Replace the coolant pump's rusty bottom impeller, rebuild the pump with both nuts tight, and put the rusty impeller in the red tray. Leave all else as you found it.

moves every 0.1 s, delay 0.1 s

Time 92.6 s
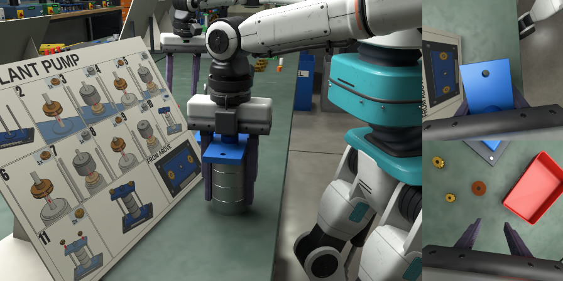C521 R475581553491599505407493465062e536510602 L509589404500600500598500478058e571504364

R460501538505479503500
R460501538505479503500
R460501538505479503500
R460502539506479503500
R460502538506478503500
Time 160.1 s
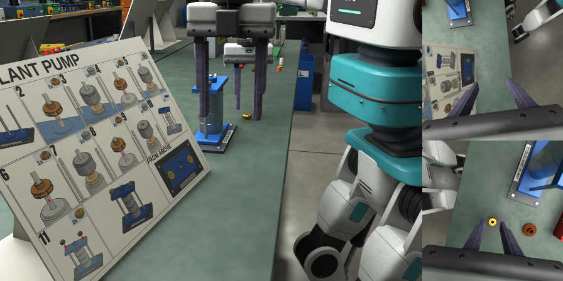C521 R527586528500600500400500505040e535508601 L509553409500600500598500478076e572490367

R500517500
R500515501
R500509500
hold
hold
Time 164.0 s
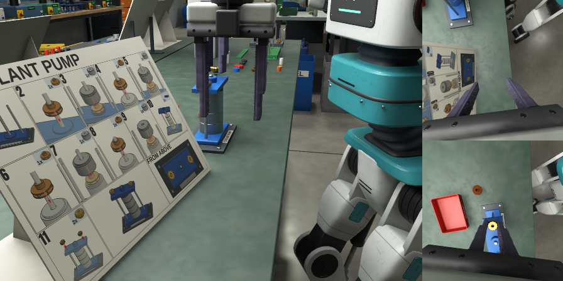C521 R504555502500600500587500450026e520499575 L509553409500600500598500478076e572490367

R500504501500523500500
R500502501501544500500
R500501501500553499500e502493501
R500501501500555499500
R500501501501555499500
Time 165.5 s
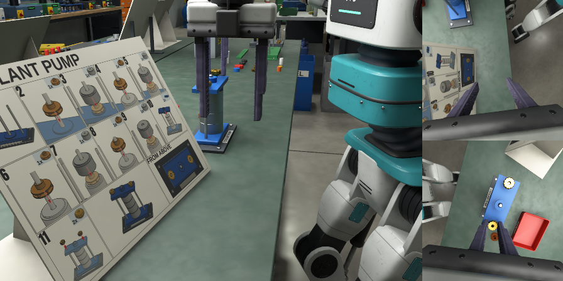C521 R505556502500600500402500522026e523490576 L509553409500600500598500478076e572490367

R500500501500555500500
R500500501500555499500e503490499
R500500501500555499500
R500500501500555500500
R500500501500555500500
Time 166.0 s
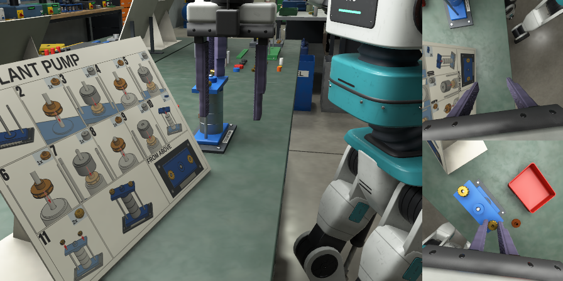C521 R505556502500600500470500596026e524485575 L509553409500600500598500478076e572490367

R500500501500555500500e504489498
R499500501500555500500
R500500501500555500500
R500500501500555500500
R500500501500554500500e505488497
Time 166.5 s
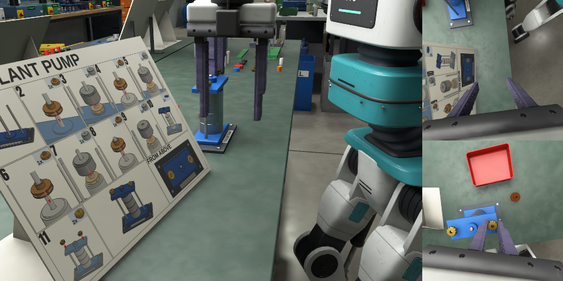C521 R505556502500600500568500573026e526480574 L509553409500600500598500478076e572490367

R500500501500551500500
R500500501500532500500
R500500501500511500500
hold
hold
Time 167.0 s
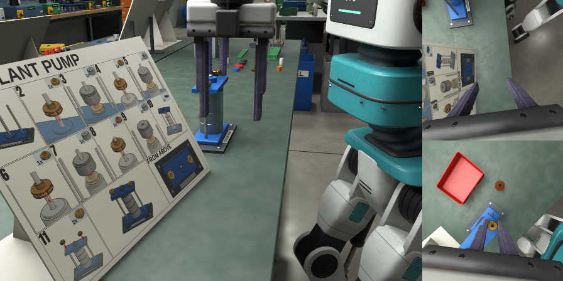C521 R505556502500600500595500532026e527477573 L509553409500600500598500478076e572490367

R500500501500499500514
R500500501500499500509
hold
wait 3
R500500499500487500500
R500500500500465500500
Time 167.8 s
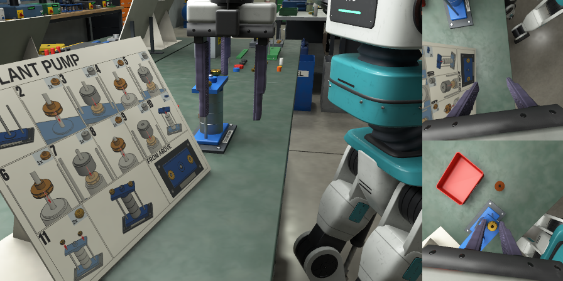C521 R505556502500600500594500535035e527478573 L509553409500600500598500478076e572490367

R500500500500450500500
R500500500500446500500e497508503
R500500500500446500500
R500500500500445500500
R500500500500445500500
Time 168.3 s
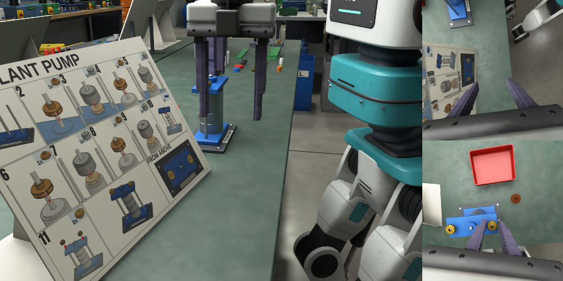C521 R505556502500600500526500596035e525483575 L509553409500600500598500478076e572490367

R500500500500446500500
R500500500500446500500e498507502
R500500500500445500500
R500500500500445500500
R500500500500445500500
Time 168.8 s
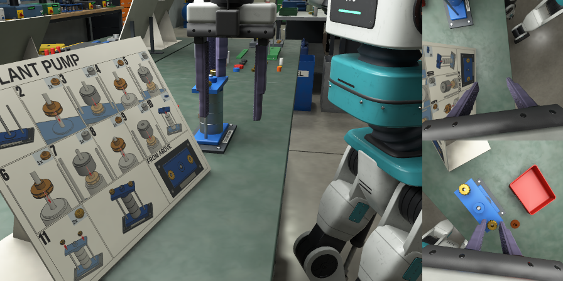C521 R505556502500600500430500571035e523488575 L509553409500600500598500478076e572490367

R500500500499445500500e498507501
R500500500500446500500
R500500500500446500500
R500500500500445500500
R500500500500445500500e498506500
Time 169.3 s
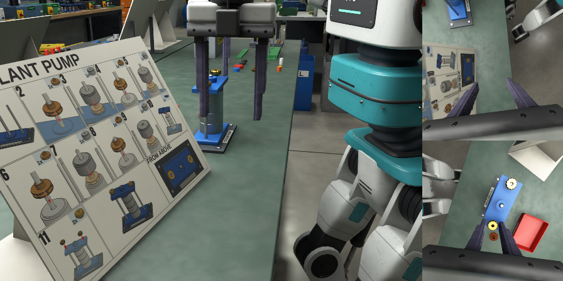C521 R505556502500600500403500476035e522493576 L509553409500600500598500478076e572490367

R500501500500445500500
R500500500500445500500
R500500500500446500500
R500500500500446500500e499504499
R500500500500445500500
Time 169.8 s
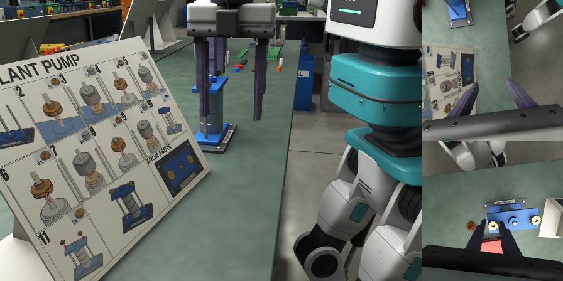C521 R505556502500600500472500404035e521496576 L509553409500600500598500478076e572490367

R500500500500445501500
R500500500500445501500
R500500500500458500500
R500500500501480500500
hold
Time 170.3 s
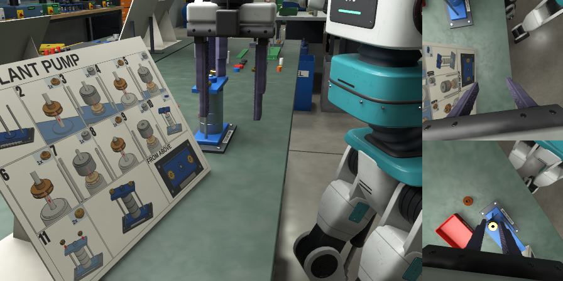C521 R505556503500600500558500418035e520499575 L509553409500600500598500478076e572490367

R500500500500500500500
hold
R500500500500500500465
hold
hold
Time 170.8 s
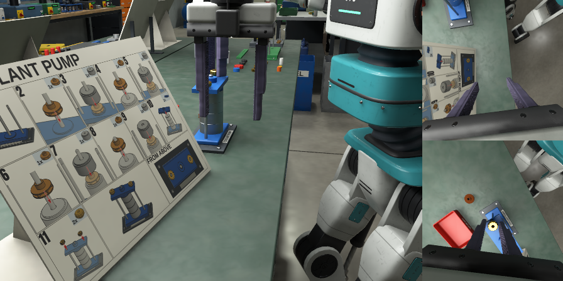C521 R505556502500600500559500419035e520499575 L509553409500600500598500478076e572490367

hold
hold
hold
R499500500500513500500e501495501
R499500500500535500500
R499500501500550500500
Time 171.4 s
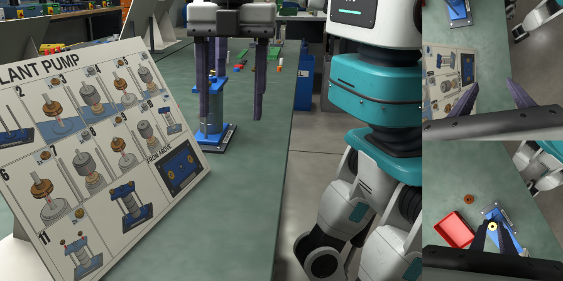C521 R505556502500600500546500411026e520498575 L509553409500600500598500478076e572489367

R499500501500555500500
R499500501500555500500e502492500
R499500501500555500500
R499500501500556500500
R499500501500556500500
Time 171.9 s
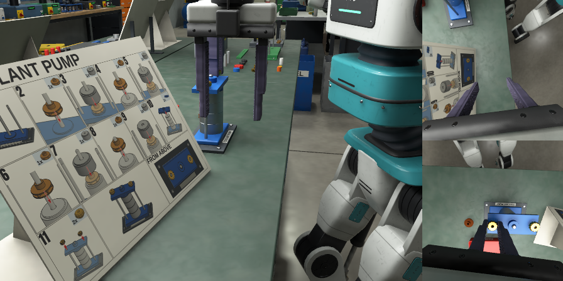C521 R505556502500600500448500414026e521495575 L509553409500600500598500478076e572490367

R499500501500555500500e503492502
R499500502500555500500
R500500502500556500500
R500500502500556500500
R500500502500555500500e503490500
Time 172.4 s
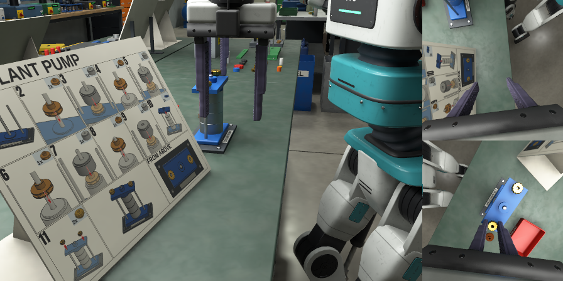C521 R505556502500600500400500502026e522491575 L509553409500600500598500478076e572490367

R500500502500555500500
R500500502500555499500
R500500502500555499500
R501500502501556499500e504488498
R501500501501556499500
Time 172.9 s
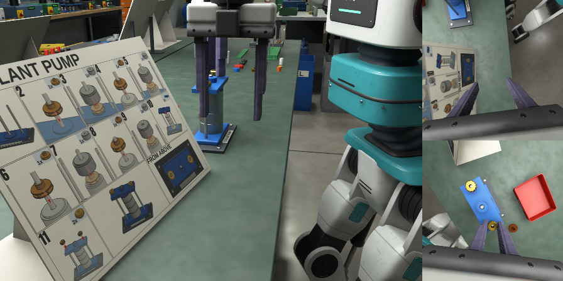C521 R504556502500600499451500587026e524486575 L509553409500600500598500478076e572490367

R501500501500555499500
R501500501500555500500
R501500501500555500500
R501500501500555499500e505488498
R501500501500554499500
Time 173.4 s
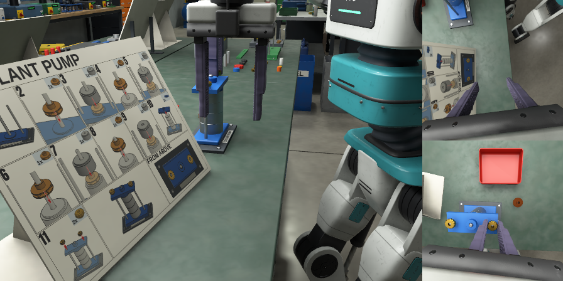C521 R504556502500600500551500586026e526481574 L509553409500600500598500478076e572490367

R501500500500554500500
R500500500500542500500
R500500500500520500500
R500500500500505500500
hold
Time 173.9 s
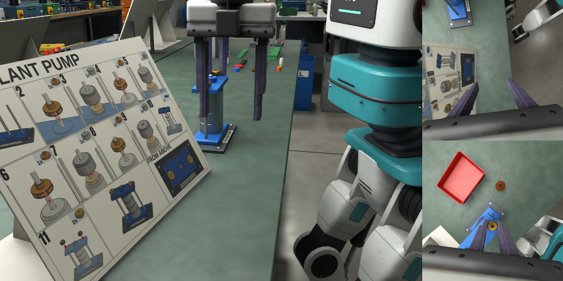C521 R505556502500600500594500533026e527478573 L509553409500600500598500478076e572490367

hold
R500500500500500500514
R500500500500500500509
hold
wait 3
R500500500500488500500
